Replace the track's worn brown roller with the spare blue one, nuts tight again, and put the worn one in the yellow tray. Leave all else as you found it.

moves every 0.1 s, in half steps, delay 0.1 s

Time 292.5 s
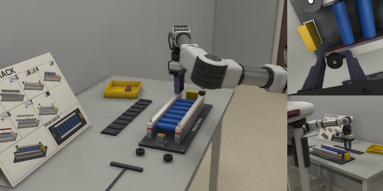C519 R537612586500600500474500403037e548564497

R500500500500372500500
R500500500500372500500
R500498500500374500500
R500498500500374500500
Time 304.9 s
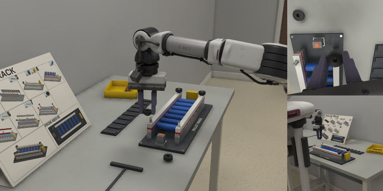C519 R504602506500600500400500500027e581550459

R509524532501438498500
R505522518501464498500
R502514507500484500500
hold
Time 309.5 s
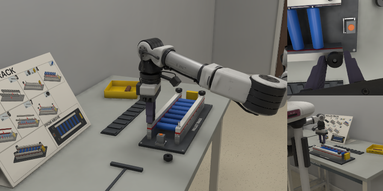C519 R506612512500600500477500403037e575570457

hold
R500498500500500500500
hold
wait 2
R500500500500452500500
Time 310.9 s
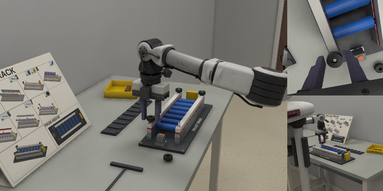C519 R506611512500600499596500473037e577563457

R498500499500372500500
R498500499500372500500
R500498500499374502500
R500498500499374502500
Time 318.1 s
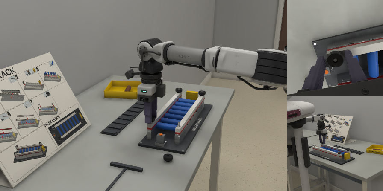C519 R506611512501600500518500598037e579552459

R500502500500374500500
R500500500500372500500e500500500
R500498500500372500500e501504498
R500500500500372500500e501504498
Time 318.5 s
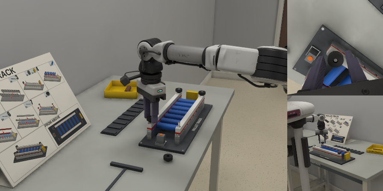C519 R506611512501600501435500576037e579552459

R500500500500374500500e501502498
R500500500500374500500
R500500500500372500500e503484505
R500500500498380499482
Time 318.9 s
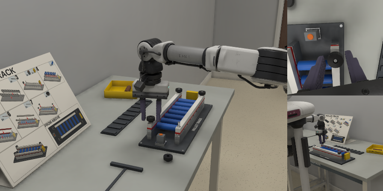C519 R506611512500600501400500498037e580551460

R500500500500420500500
R500500500500462500500
hold
hold
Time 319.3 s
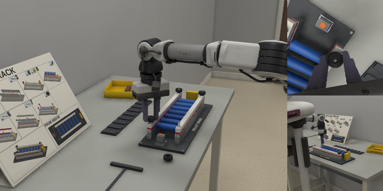C519 R506611512500600500408500461027e580548461

hold
hold
R500500500500500500490
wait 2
R500500500500550500500
R500500500500598500500
R501500498500626500500
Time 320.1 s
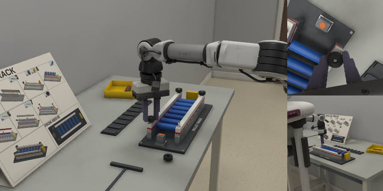C519 R506611512500600500402500482027e580550460

R501500498500626500500
R501500498500628500500
R501500498500626500500
R502500499500626500500
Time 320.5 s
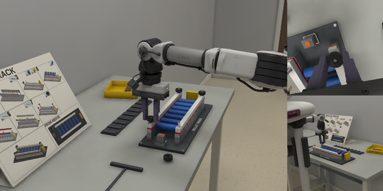C519 R506611512500600500424500565027e578556458

R502500499500628500500
R502500499500628500500
R502500499500628500500
R502500499500626500500e495532494
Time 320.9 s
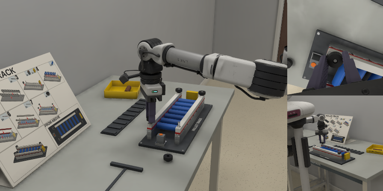C519 R506611512500600500501500600027e577561458

R502502499500626500500
R501502498500628500500
R501500496500628500500
R501502496500628500500
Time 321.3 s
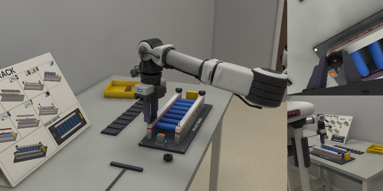C519 R506611513500600500579500562027e576566457

R501502496500626500500
R501502496500626500500e498504501
R501502496498626499500e504488499
R499500496500628500500
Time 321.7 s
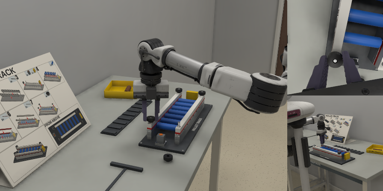C519 R506611513500600500598500479027e576568457

R499500496500628500500
R499500496499628502500
R499500498499626502500e502496499
R499500498499626502500e507482498
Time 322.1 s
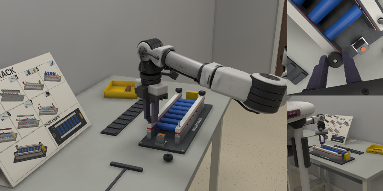C519 R506611512500600500545500411027e576569457

R499500498499620502514
R499500496499582502510
R499500498500538500500
hold
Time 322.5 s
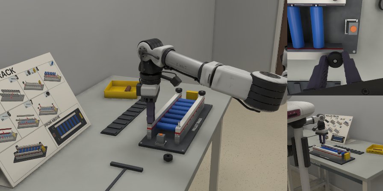C519 R506611512500600500478500403027e576568457

hold
hold
hold
hold
hold
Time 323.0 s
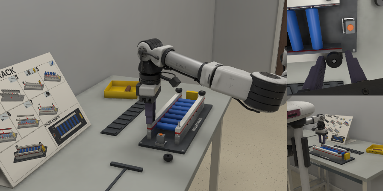C519 R506611512500600500476500403037e576568457

R500500500500452500500
R500500500500402500500
R500500500500374500500
R500500500499372502500
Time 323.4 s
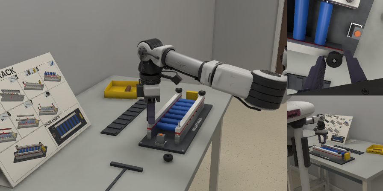C519 R506612512500600500529500404037e576565457

R500500500500372500500
R502500501500374500500
R500500500500374500500
R500500500500374500500
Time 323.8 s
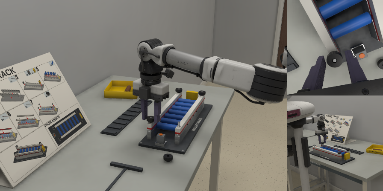C519 R506612512500600499593500462037e578561458

R500500500500372500500
R501500498500372500500
R501500498500372500500
R500500500500372500500
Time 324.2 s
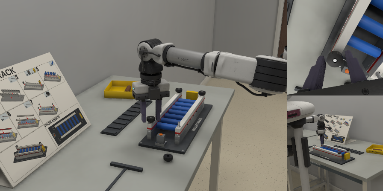C519 R506612512500600499588500548037e579555458

R500500500500374500500
R500500500499374502500e502496501
R500500500499372502500
R500500500500372500500e502496501
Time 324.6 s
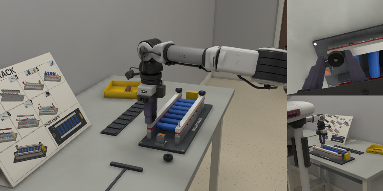C519 R506612512500600500518500598037e579553459

R500498500500374500500e500500500
R502500501500374500500
R502500501500372500500e501504498
R500498500500372500500e501504498
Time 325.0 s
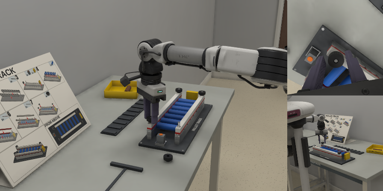C519 R506611512501600500435500576037e579552459

R500500500500374500500
R498502499500374500500e498504499
R500500500500372500500
R500500500500380500482e501492502
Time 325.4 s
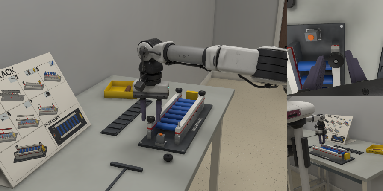C519 R506612512500600501400500498037e579552459

R500498500500418500500
R500500500500462500500
hold
hold
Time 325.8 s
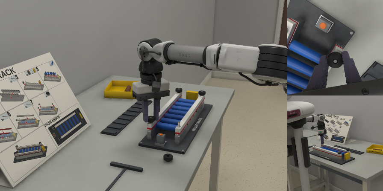C519 R506611512500600501408500461026e580550460

hold
R500500500500500500492
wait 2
R500500500500550500500
R500500500500600500500
R500500500500626500500
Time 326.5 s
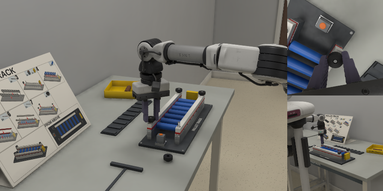C519 R506611512500600501402500482026e579552459

R500500500500626500500
R500500500500626500500
R502500499500628500500
R502500499500628500500
